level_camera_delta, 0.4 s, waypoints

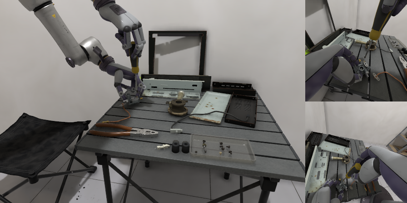R -63 124 667, 11 97 21, 74 6 -67, 14, tips 13 36 136, 24 69 138, 6 64 137, -11 28 71. L -82 296 710, 19 78 -60, -95 0 -31, 31, tips 16 -29 136, 24 -73 137, 5 -78 137, -11 -28 70. Camera 320, 0 40 91, 100 1 0

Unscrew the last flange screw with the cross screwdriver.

R500505500500535505486t503520493i499482493m500496499r500500500 L499505498500500500485t496479494i501504499m499517494r500500500
